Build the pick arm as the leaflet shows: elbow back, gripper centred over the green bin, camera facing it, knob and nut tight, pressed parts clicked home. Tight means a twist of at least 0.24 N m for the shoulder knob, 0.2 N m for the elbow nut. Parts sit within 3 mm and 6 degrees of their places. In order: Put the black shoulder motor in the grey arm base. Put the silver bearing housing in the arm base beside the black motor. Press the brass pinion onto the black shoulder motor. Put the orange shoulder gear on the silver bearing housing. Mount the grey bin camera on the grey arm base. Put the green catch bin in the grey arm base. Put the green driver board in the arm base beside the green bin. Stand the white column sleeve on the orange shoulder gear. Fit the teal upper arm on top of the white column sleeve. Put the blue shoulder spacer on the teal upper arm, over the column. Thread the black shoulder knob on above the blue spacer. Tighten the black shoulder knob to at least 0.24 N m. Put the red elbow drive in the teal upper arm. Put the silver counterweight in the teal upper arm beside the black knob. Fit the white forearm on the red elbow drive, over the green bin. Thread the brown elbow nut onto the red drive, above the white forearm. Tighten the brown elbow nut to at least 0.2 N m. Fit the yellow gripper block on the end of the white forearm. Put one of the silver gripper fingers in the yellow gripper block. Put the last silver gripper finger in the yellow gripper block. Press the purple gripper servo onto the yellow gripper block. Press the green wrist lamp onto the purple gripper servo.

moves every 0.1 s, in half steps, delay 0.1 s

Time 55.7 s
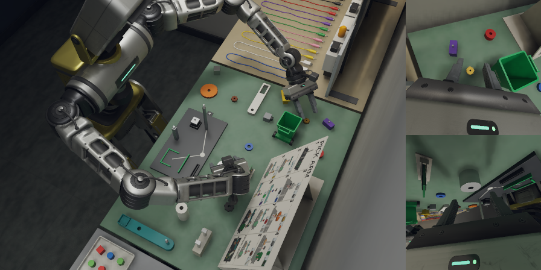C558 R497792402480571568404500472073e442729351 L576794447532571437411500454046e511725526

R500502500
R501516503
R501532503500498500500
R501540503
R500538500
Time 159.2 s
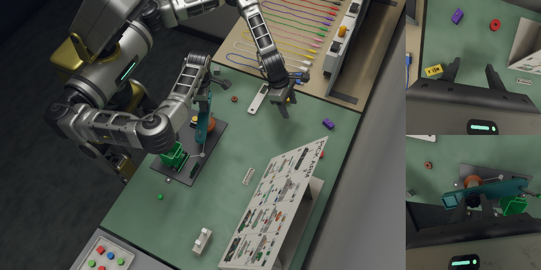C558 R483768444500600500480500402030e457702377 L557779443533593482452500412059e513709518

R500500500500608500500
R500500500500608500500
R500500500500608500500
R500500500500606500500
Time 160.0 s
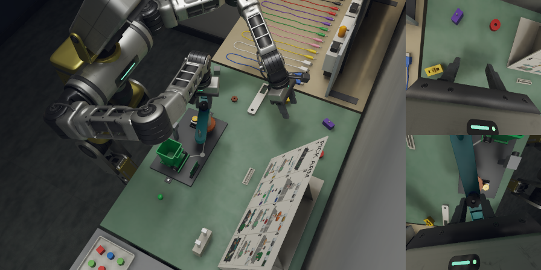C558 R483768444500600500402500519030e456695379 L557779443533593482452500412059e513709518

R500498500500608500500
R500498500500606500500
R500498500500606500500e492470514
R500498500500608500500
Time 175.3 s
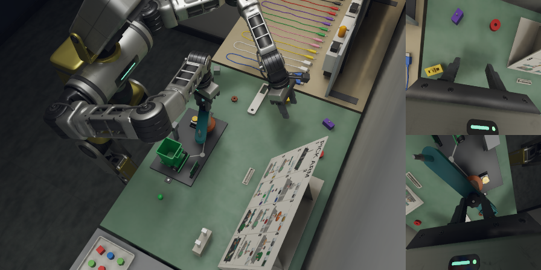C558 R483768444500600500429500571030e456694380 L557779443533593482452500412059e513709518

R502498501501606498500
R502498501500606500500
R502498501500608500500e491468516
R502498501500608500500
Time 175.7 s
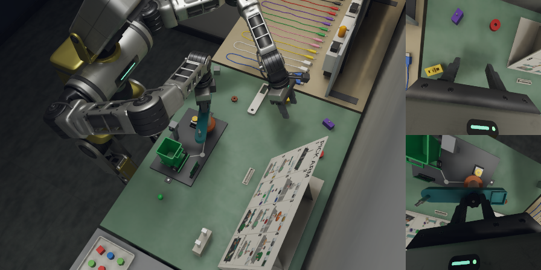C558 R483768444500600500490500599030e455689381 L557779443533593482452500412059e513709518

R500498500500608500500
R500498500500606500500
R500498500500606500500
R500498500498608499500
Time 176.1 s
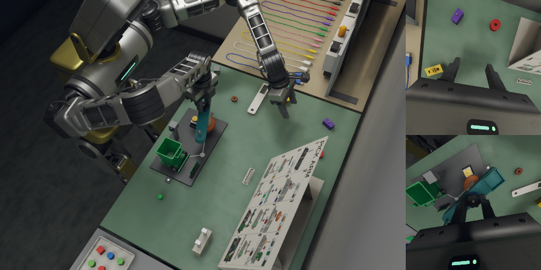C558 R483768444500600500571500571030e453683385 L557779443533593482452500412059e513709518

R501498498500608500500
R501498498500584500500
R501498498498542499500
hold
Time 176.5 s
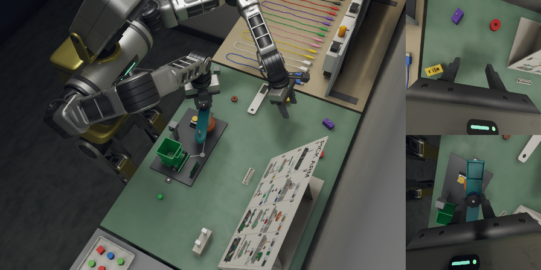C558 R483768444500600500599500516030e450677390 L557779444533593482452500412059e513709518

hold
R501498498498500499510
hold
R500498500
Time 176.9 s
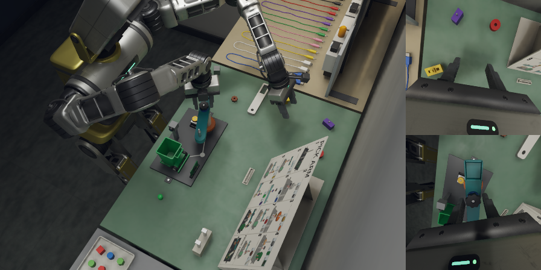C558 R483768444500600500599500510040e450677390 L557779443533593482452500412059e513709518

hold
R499500502500492500500
R500500500500456500500
R500502500500418500500
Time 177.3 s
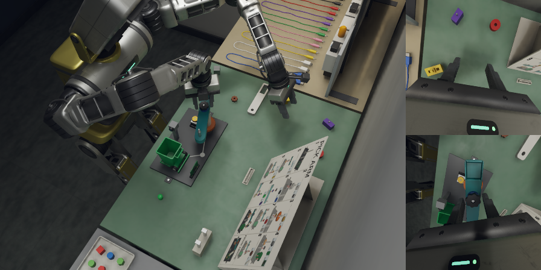C558 R483768444500600500599500512040e450677390 L557779443533593482452500412059e513709518

R500500500500400500500
R500500500500396500500
R500500500500396500500
R500500500500396500500
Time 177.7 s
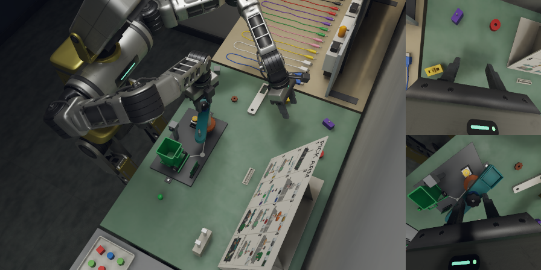C558 R483768444500600500563500578040e452682386 L557779443533593482452500412059e513709518

R500500500500396500500
R500500500500396500500
R500500500500396500500
R500502500500396500500
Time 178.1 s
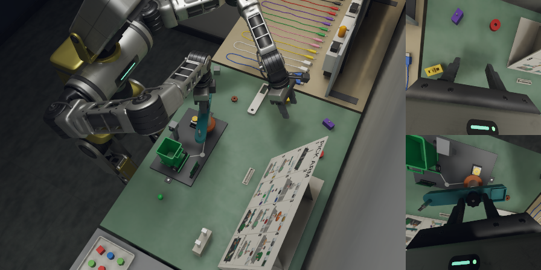C558 R483768444500600500502500600040e454688382 L557779443533593482452500412059e513709518

R500502500500396500500
R500500500500396500500
R500498500500396500500
R500500500500396500500e502514495
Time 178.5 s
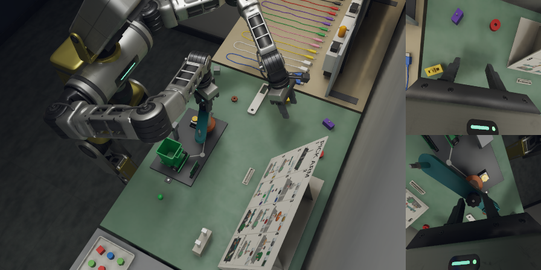C558 R483768444500600500432500573040e456694379 L557779443533593482452500412059e513709518

R500500500500396500500
R500500500500396500500
R500500500500396500500
R500500500500396500500
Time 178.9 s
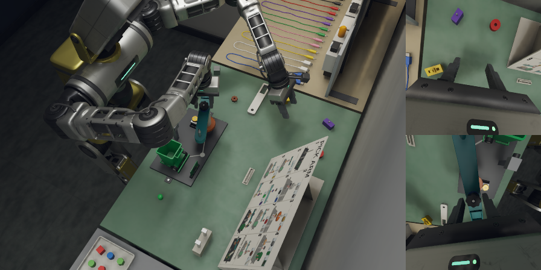C558 R483768444500600500400500496040e456697378 L557779443533593482452500412059e513709518

R500500500500396500500
R500500500500396500500
R500502500500396500500
R500502500500396500500e501506498
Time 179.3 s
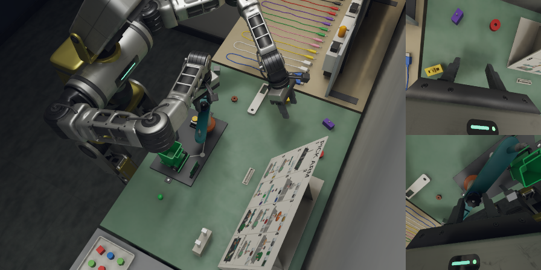C558 R483768444500600500430500428040e457701377 L557779443533593482452500412059e513709518

R500500500500396500500
R500498500500400500500
R500500500500424500500
R500502500500452500500
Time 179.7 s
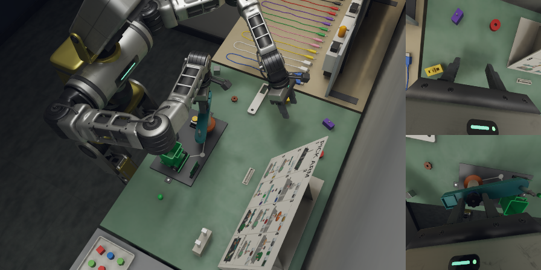C558 R483768444500600500489500401040e457704377 L557779443533593482452500412059e513709518

R500502500500478500500
hold
hold
R500500500500500500460
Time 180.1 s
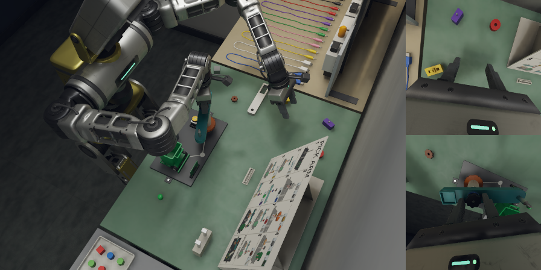C558 R483768444500600500511500401040e457705376 L557779443533593482452500412059e513709518

hold
hold
hold
R500500500500508500500
R500500500500544500500
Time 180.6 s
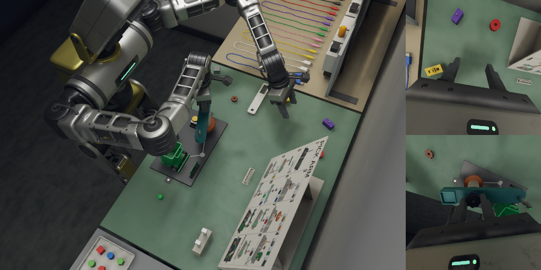C558 R483768444500600500511500401030e457705376 L557779443533593482452500412059e513709518

R500500500500584500500
R500500500500606500500
R500500500500610500500
R500500500500608500500
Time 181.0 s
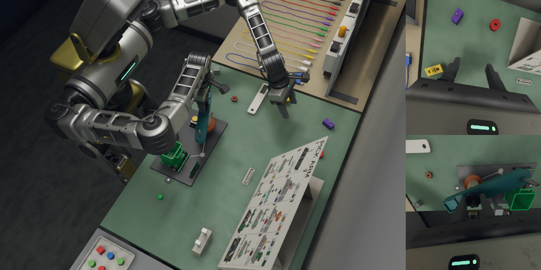C558 R483768444500600500461500408030e457703377 L557779443533593482452500412059e513709518

R500500500500608500500
R500500500500610500500e497478507
R500500500500610500500
R500500500500608500500 L500500500
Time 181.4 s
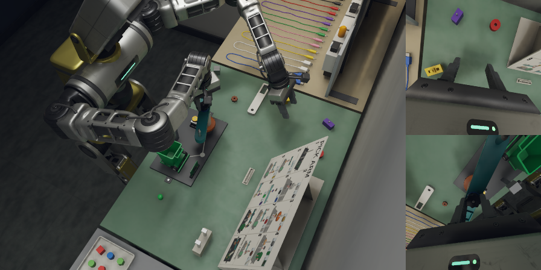C558 R483768444500600500407500464030e457700377 L557779443533593482452500412059e513709518

R500500500500608500500
R500500500500610500500
R500500500500610500500
R502500501500608500500
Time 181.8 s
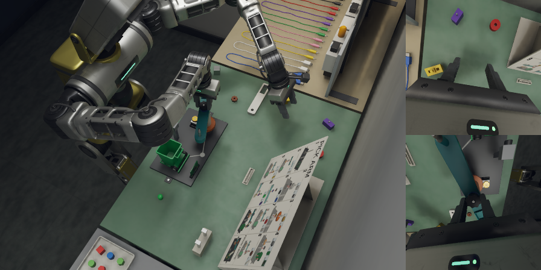C558 R483768444500600500409500541030e456696379 L557779443533593482452500412059e513709518

R502500501500608500500
R502500501500610500500e494472513
R502500501500610500500
R502500501500610500500
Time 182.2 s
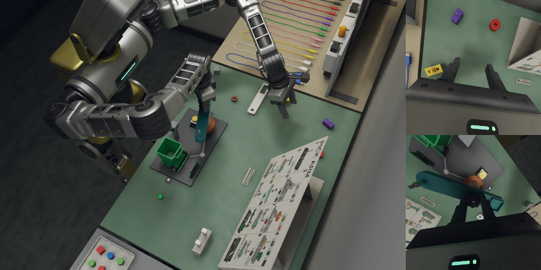C558 R483768444500600500457500590030e455691381 L557779443533593482452500412059e513709518

R502500501500608500500
R502500501500608500500
R502500501500610500500
R500498500500610500500
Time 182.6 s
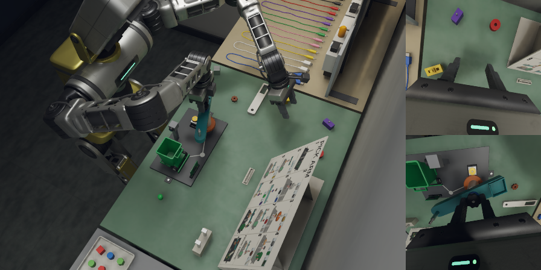C558 R482768444500600500534500594030e454686383 L557779443533593482452500412059e513709518

R501498498500604500500
R501498498500568500500
hold
hold
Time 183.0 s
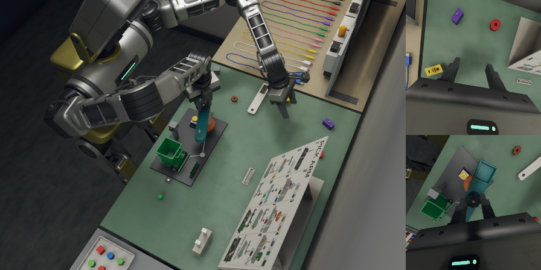C558 R483768444500600500589500545030e452681386 L557779443533593482452500412059e513709518

hold
R500498500500504500514
hold
R500500500
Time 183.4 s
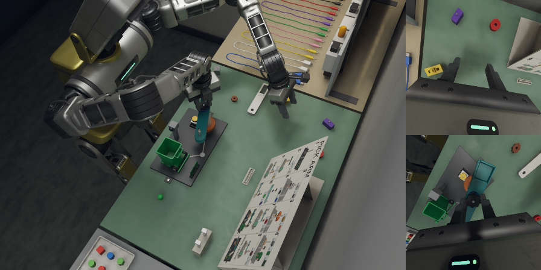C558 R483768444500600500590500543031e452681387 L557779443533593482452500412059e513709518

hold
hold
R500500500
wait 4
R500502500
hold
hold
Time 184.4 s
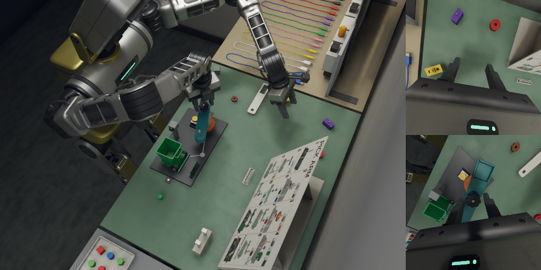C558 R483768444500600500591500542044e452681387 L557779443533593482452500412059e513709518

hold
R500476500 L515506480497500492500
R500452496500498500500 L533512460493500486500
R500438476500486500500 L550518437489500480500
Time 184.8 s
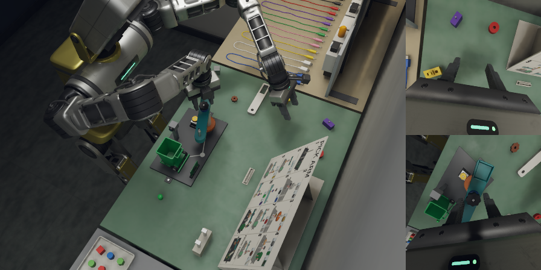C558 R483765444500600500591500542044e451681386 L559780441537591480452500412059e513709517

R498440460502474501500 L562520423486500477500
R499460447504466502500 L570522415484500471500
R498486440505462504500 L571524413484500471500e506532422
R499502438503462503500 L563534421485500474500
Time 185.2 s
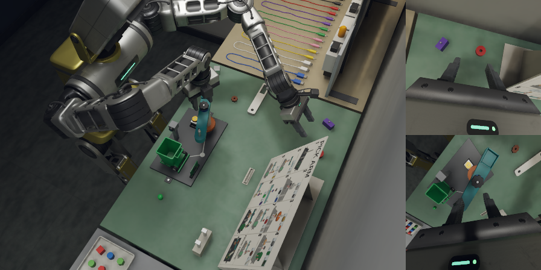C558 R482755435499600502581500559044e446677377 L573784425552581472452500412059e516715504

R499506438503462503500 L553542434486500477500
R498506440503462503500 L532544462491500485500
R498506440503462503500 L514536484
R497506437503462503500 L504520495499500497500
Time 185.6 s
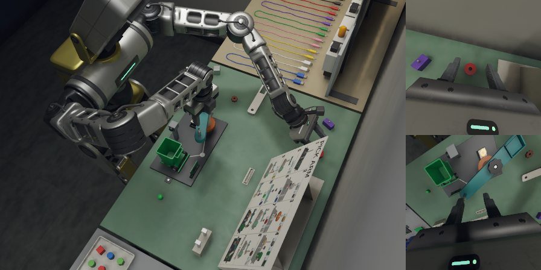C558 R482756422496600504561500579044e443682365 L582793413561572467452500412059e515724490

R497506437500462504500
R499506438500462504500e480514465
R499506438500462504497e480514467
R499506438500462504497e479516469
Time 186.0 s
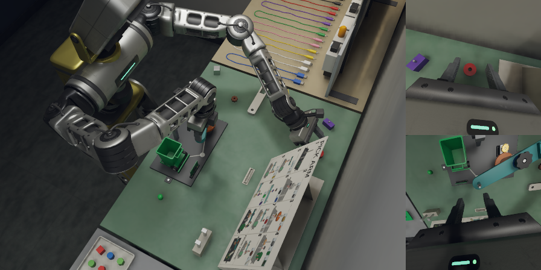C558 R482757410492600503540500592044e439686356 L582794413562571466452500412059e515726489

R497508437500462504500e482518472
R497508437502462505500
R499506436500460504500
R499506436500460504500
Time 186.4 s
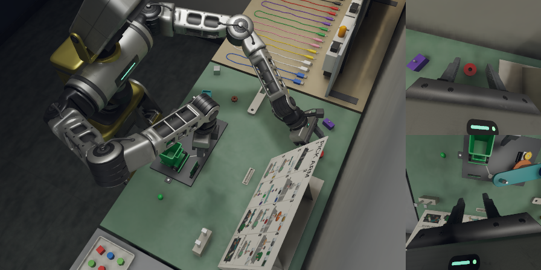C558 R481759395488599502509500600041e434690349 L582794413562571466452500412059e515726489

R497506437500462504500
R498506436498462504500
R499506436498462504500
R499506438498462505500
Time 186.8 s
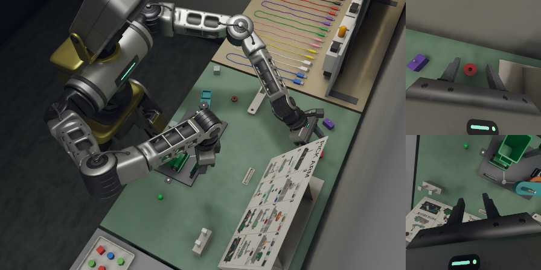C558 R481760381485599497481500598041e430693344 L582794413562571466452500412059e515726489

R499506436498462505500
R499506436498462504500
R499506436498462504500
R499506436497460503500
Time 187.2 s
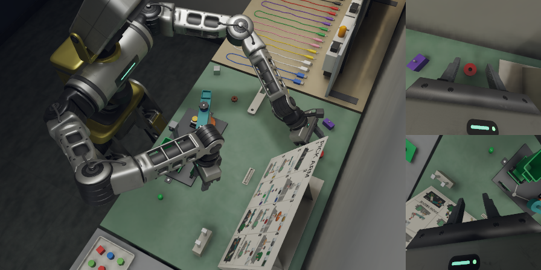C558 R481761369483598492458500591041e426696341 L582794413562571466452500412059e515726489

R499506436497460503500e482500490
R498508436496462505500
R499508436497462503500
R500512435497462503500
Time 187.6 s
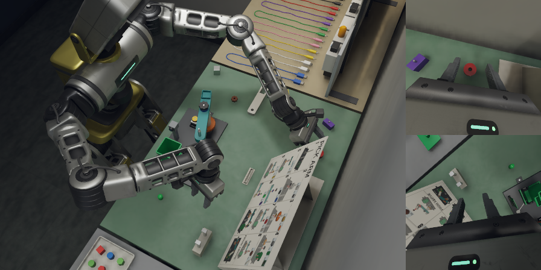C558 R480763354484597485431500572041e423697339 L582794413562571466452500412059e515726489

R501520437497462503500
R501540444497466503500
R501554452497472501500
R499554471497482501500
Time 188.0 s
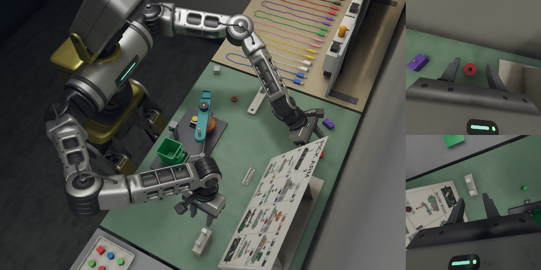C558 R480769341487597479415500552041e419700336 L582794413562571466452500412059e515726489

R500542489
R501524498
hold
hold
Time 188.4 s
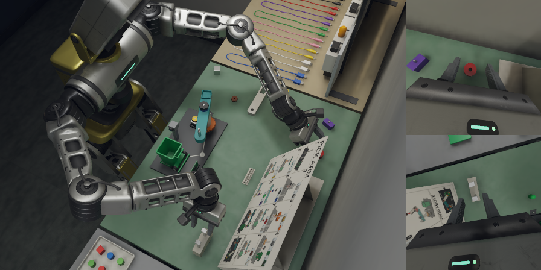C558 R480776339488597477412500547041e420704335 L582794413562571466452500412059e515726489

hold
L502516501
L503532503
L501540503
L500538500
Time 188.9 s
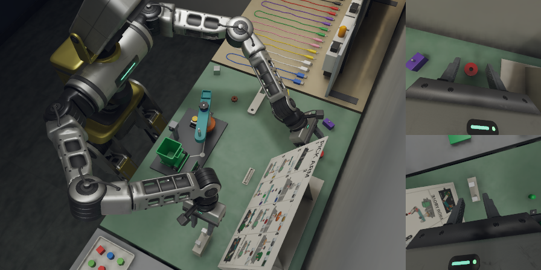C558 R480776339488597477412500547041e420704335 L582797413562571467452500412059e515728488

L498530499
L500520500
L500510500
hold
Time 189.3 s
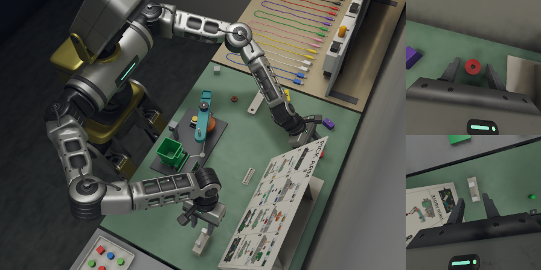C558 R480776339488597477412500547041e419704335 L582804413562571466452500412059e514732486

hold
L500500500500500500460
L500500500500500500460
L500500500500500500460
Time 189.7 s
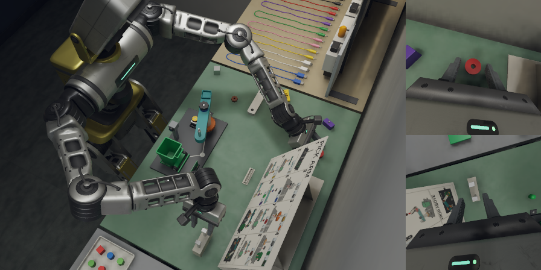C558 R480776339488597477412500547041e419704335 L582804413562571466452500412041e513733486

hold
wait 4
L500476500
L496450500500502500500
L479424504500508500500e514442537
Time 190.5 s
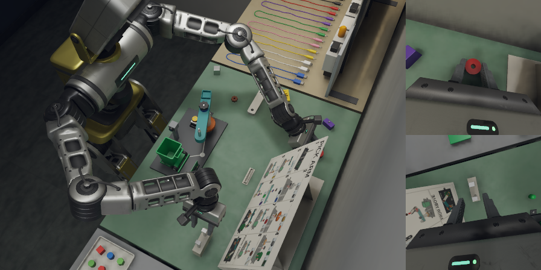C558 R480776339488597477412500547041e419704335 L582804413562571467452500412034e514732487

L456416507500514500500
L431426509500524500500
L408444510500532500500
L397458511500536500500
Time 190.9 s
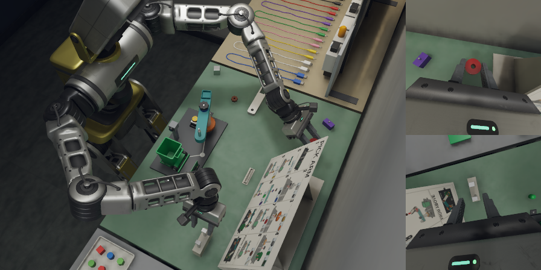C558 R480776339488597477412500547041e420704335 L573787414559571460444500417034e516720498

L391466514499536502500e492466568
L390468513499538502500
L388470512502538501500
L389468510502540501500
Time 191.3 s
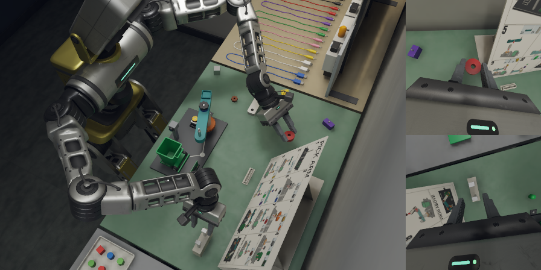C558 R480776339488597477412500548041e419705335 L551778417546570446424500435034e515713513

L391468509499540502500e485472544
L395468504499540502500
L398468499500540500500
L404470495502540501500
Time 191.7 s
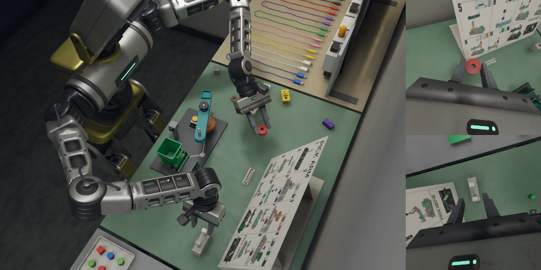C558 R480776339488597477412500547041e419704335 L528771419529570435409500459034e512708522

L407468492502538501500e494466504
L411468489499538502500e495464498
L414468486499540502500e495464491
L420468484500540500500e496464483
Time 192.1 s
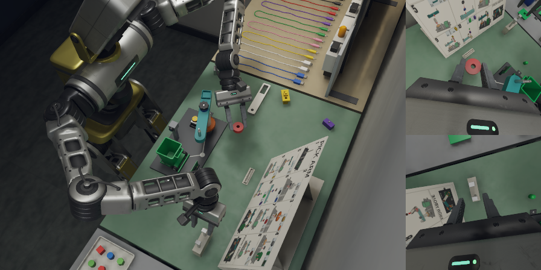C558 R480776339488597477412500547041e420704335 L508764418510571430401500486034e510702524

L420466483500538500500
L422466483500538500500
L425468482500540500500
L427470481500538500500
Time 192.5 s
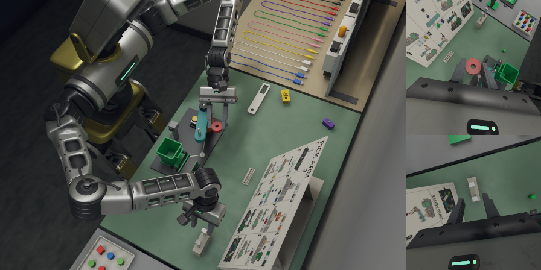C558 R480776339488597477412500547041e420704335 L491757414490571430401500514034e510695520

L435476484500534500500
L452494490499524502500
L472512494499514502500
L488514497
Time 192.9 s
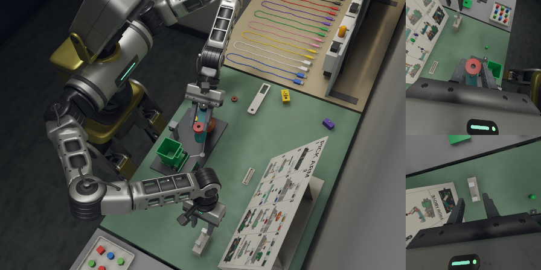C558 R480776339488597477412500547041e420704335 L478753411474571435407500537034e511695514

hold
R500500500
hold
hold
L504506511
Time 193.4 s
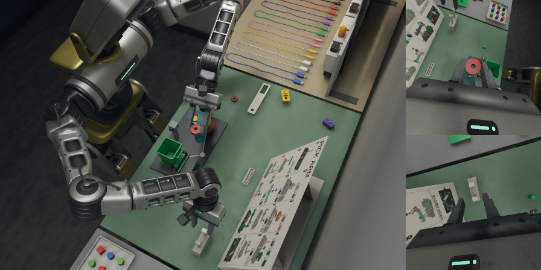C558 R480776339488597477412500547041e420704335 L477755411472571435408500540034e512696513

L508510521
L509512524
L507510518
L502514510
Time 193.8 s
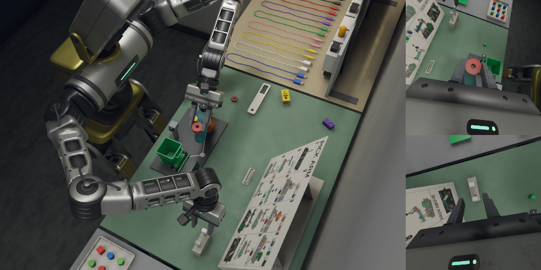C558 R480776339488597477412500547041e420704335 L478756414472571435408500539034e511698517

L501518503
L500524500
L500530500e503504488
L500534500
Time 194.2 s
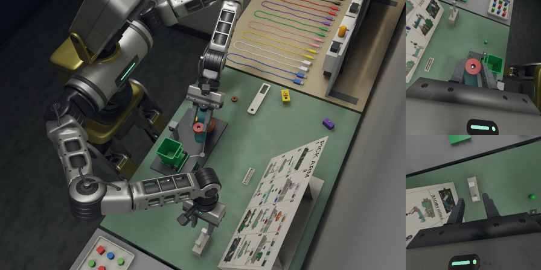C558 R480776339488597477412500547041e420704335 L478760415472571435408500539034e512700518

L500536500
L500532500
L500524500
L500514500
